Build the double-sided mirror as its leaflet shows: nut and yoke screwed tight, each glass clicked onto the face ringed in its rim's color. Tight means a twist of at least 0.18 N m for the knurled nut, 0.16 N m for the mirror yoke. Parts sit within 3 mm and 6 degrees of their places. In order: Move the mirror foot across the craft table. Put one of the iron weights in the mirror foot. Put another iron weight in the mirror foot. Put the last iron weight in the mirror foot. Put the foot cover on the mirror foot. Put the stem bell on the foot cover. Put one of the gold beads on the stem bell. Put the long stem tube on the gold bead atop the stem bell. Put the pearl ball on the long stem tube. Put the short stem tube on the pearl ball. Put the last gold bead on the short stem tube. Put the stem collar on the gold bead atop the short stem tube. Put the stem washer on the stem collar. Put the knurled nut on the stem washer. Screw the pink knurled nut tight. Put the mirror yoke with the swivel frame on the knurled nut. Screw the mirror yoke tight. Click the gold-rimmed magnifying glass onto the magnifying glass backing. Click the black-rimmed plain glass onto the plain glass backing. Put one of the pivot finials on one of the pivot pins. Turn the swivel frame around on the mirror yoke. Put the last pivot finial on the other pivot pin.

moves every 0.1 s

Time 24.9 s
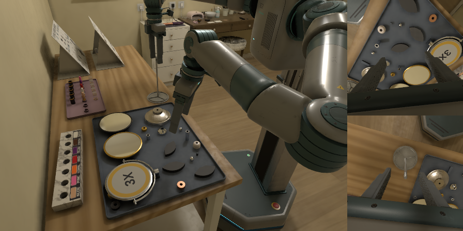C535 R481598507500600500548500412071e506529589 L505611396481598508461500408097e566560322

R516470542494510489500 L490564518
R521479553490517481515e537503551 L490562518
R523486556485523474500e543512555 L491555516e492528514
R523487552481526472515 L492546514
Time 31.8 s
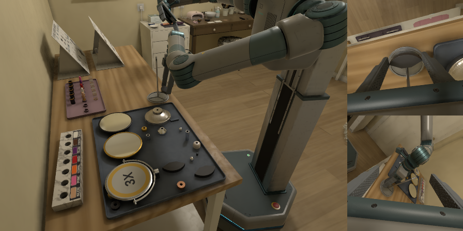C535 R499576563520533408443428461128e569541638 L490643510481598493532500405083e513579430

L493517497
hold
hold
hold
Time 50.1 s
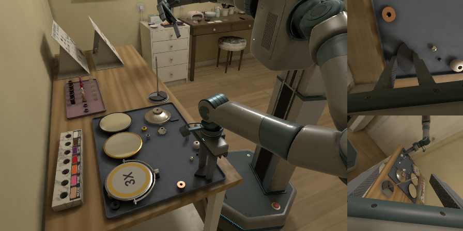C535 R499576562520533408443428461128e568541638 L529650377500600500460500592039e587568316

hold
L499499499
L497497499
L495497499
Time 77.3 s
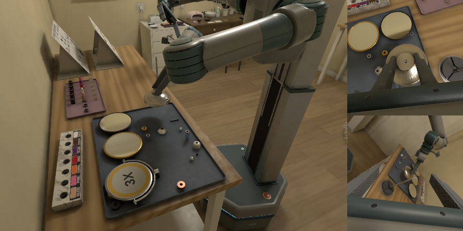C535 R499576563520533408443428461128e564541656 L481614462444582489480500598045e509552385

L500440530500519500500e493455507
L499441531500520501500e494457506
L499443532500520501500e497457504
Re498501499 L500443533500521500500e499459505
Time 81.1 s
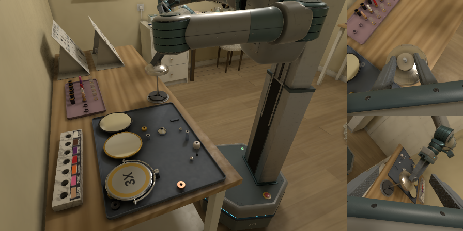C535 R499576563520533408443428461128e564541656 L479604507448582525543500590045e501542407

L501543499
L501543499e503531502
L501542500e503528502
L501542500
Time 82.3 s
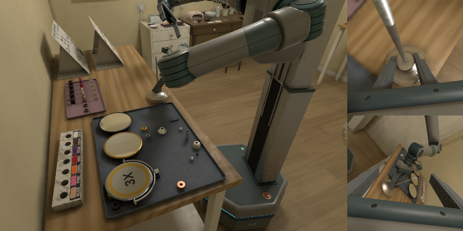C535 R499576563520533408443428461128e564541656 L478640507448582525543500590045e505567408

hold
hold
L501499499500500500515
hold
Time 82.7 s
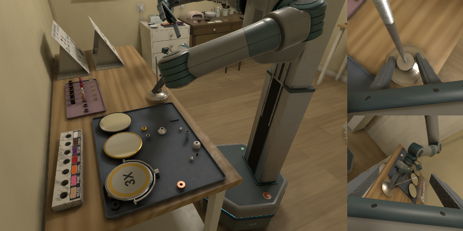C535 R499576563520533408443428461128e564541656 L478640507448582525543500590060e505568408

hold
hold
L503498499
L512491495
L523483489
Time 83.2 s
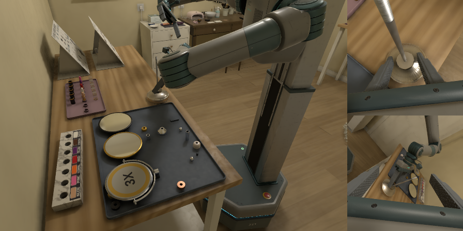C535 R499576563520533408443428461128e564541656 L480639506448582525543500590060e505567407

L532476479e501489484
L535475470e503487477
L525482456500498500500e509489464
L513491443499494499503e515492453
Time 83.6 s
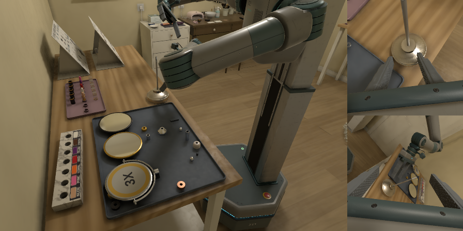C535 R499576563520533408443428461128e564541656 L490631496448582524542500591060e506564400

L501498434499488498500e519494450
L497500432499483497496e520495454
L497500436499479496500e518496462
L497499440498478496500e516496468
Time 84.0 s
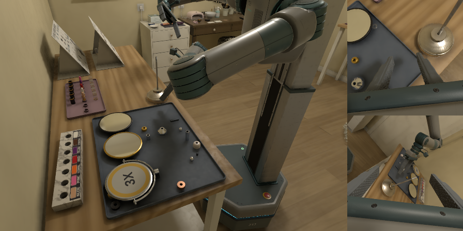C535 R499576563520533408443428461128e564541656 L489631473447584513523499597057e513562383

L498500444498477496500e515498472
L498501444499477496500e517499473
L498501444499477496500e518499472
L498501443500477496500e520497471
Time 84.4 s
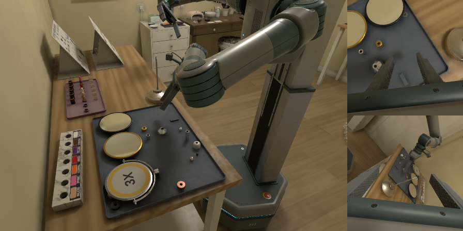C535 R499576563520533408443428461128e564541656 L488632455450586499497500600057e519562373

L498500441500477496500e523496468
L498502439500478496500e525493467
L499509447500481497500
L499518458500486498500
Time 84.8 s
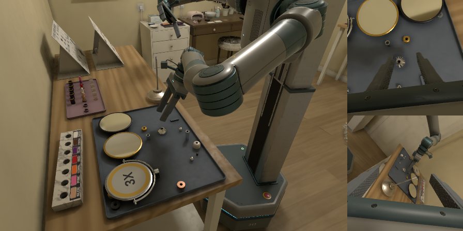C535 R499576563520533408443428461128e564541656 L488634436455589487472500596057e527560362

L500524475500492499500
L500525486
L500517495
L501509498
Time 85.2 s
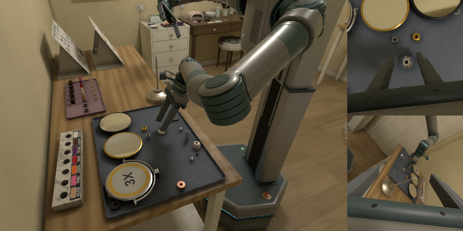C535 R499576563520533408443428461128e564541656 L487641431457589485468500595057e532564359

hold
hold
hold
hold
L501506500
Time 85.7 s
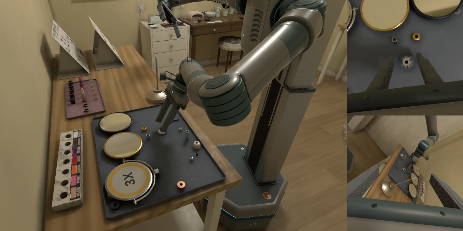C535 R499576563520533408443428461128e564541656 L487642431457589485468500595057e532565359

L501513500500499500500
L501518500
L501517500e499508504
L501511500
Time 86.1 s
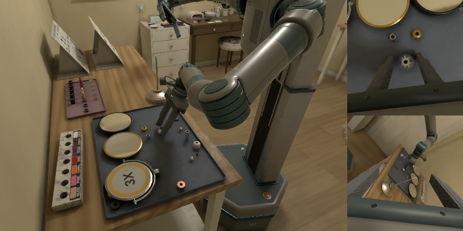C535 R499576563520533408443428461128e564541656 L487647431457589484467500594057e532568360

L501506500501500500500
hold
L501500499
hold
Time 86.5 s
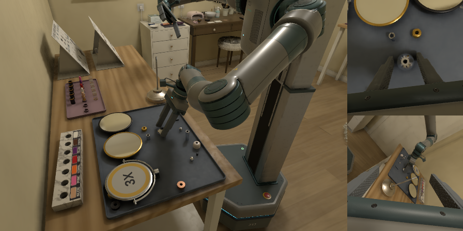C535 R499576563520533408443428461128e564541656 L487648431457589485467500594057e532568360

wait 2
L501501500
L501502500
L501503500
L501503499
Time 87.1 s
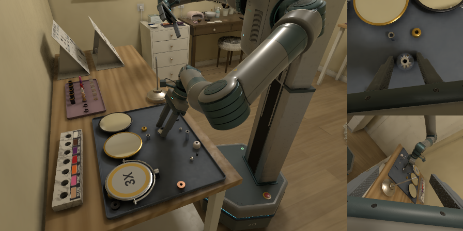C535 R499576563520533408443428461128e564541656 L487649431457589485467500594057e532569360

L501503499
L501503499
L501499499
hold
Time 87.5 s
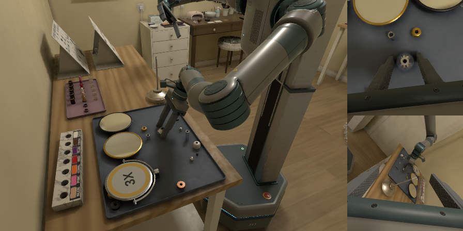C535 R499576563520533408443428461128e564541656 L487649431457589485467500594057e532569360

hold
hold
hold
hold
L501499499500500500460
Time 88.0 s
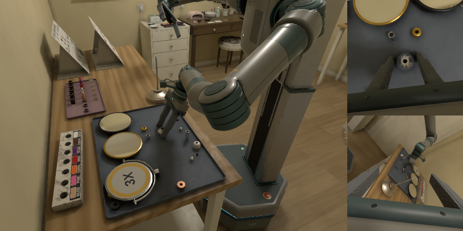C535 R499576563520533408443428461128e564541656 L488649431457589485467500594057e532569360

L501500499500500500460
L501500499500500500460
L501500499500500500490
L501492499500500500490
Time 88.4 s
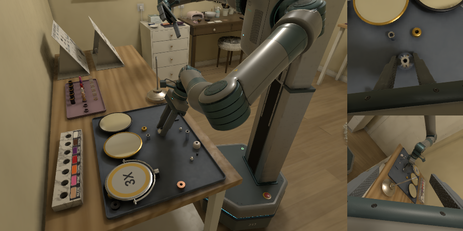C535 R499576563520533408443428461128e564541656 L488649431457589485467500594040e532569360

L501479500500500500490
L499463503500502500500
L499451508500505500500e491472499
L498446518500509500500e485467505
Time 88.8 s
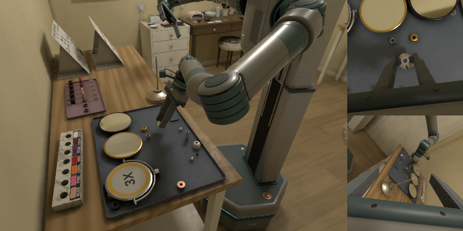C535 R499576563520533408443428461128e564541656 L487637433457589487470500595040e531564359

L498447530500512500500e478466514
L497451541500514500500
L495455547500516500500
L495458551500517500500
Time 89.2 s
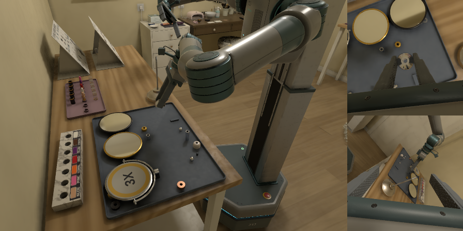C535 R499576563520533408443428461128e564541656 L485621447455589494486500599040e523553365

L495460553500518500500
L496460554500518500500e473473534
L496460554500519500500e476472533
Re498501499 L496460553501519500500e478470533
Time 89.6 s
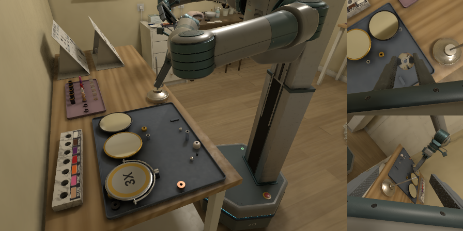C535 R499576563520533408443428461128e564541656 L483607465455589503508501600040e513544377

L496460552501518500500
L496461552501518500500
L495460552501517500500
L495463554500516500500
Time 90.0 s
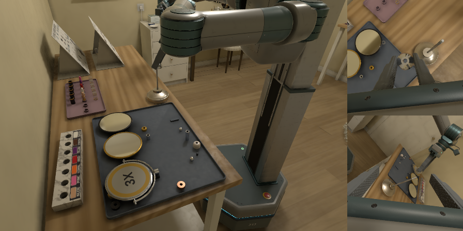C535 R499576563520533408443428461128e564541656 L481594483457589513529500596040e507535388

L495469556500515500500e485478541
L496477555500512500500
L496487552501509500500
L497499541501506501500
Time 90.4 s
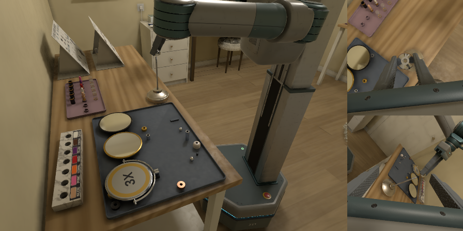C535 R499576563520533408443428461128e564542656 L479587502459590518541500591040e502529403

L498511527
L499514513
L500510504
hold
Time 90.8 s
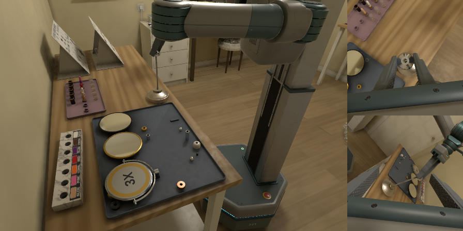C535 R499576563520534408443428461128e564542656 L478591507459589519543500590040e500532409

hold
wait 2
L502501499
L503502499
L503504499
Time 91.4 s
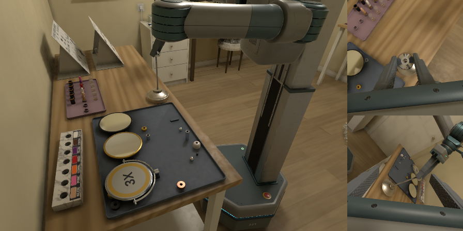C535 R499576563520533408443428461128e564542656 L479592507459589519543500590040e500532409

L503505499
L502506499
L502505499
L502503499
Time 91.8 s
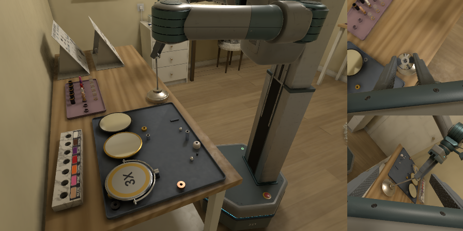C535 R499576563520533408443428461128e564542656 L479594507459589519543500590040e500534409

hold
hold
hold
Re497496499 L501512499
L501525499
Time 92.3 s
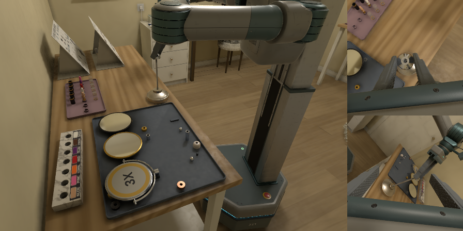C535 R499576563520533408443428461128e564541656 L479595507459589519543500590040e500534409

L502537499
L502541499
L502542499
L502543499
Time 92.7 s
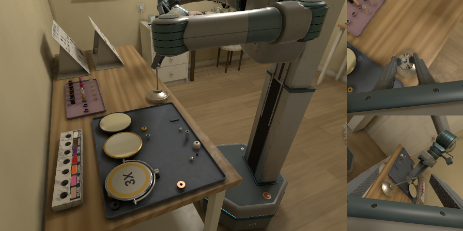C535 R499576563520533408443428461128e564541656 L479609507459589519543500590040e500544409

L502543499e503529500
L502542499e503527501
L502542499e504528501
L502541499e504527501
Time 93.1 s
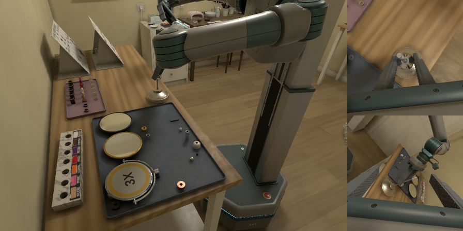C535 R499576563520533408443428461128e564540656 L479624507459589519543500590040e501554410

L502536500
L502530500
L502522500
L502515500
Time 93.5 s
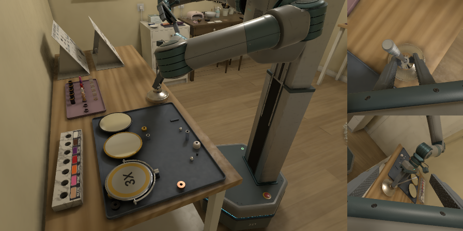C535 R499576563520533408443428461128e564540656 L479635507459589519543500590040e502561410

L502508500
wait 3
L501499499
hold
hold
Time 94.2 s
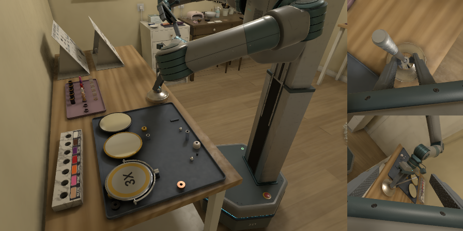C535 R499576563520533408443428461128e564540656 L479637507459589519543500590040e503563410

hold
L501499499
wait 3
L501499499500500500518
hold
hold
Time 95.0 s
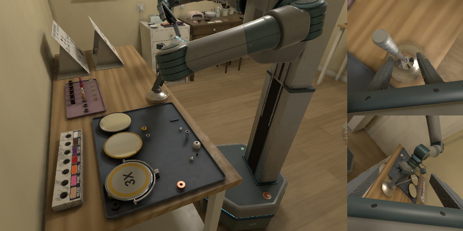C535 R499576563520533408443428461128e564540656 L479638507459589519543500590058e503563410

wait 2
L508494497
L518486492
L528478484
L534474476500500500503
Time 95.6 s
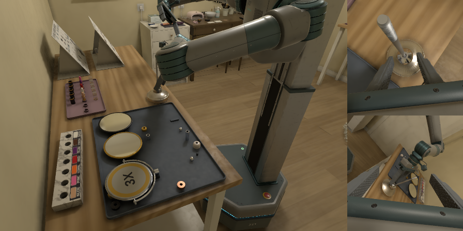C535 R499576563520533408443428461128e564540656 L484634505459589520543500590058e503562408

L524480463500498500500e506487468
L505489450500496499490e512489456
L488498440500491499500e517493449
L480502437500485499493e519497450
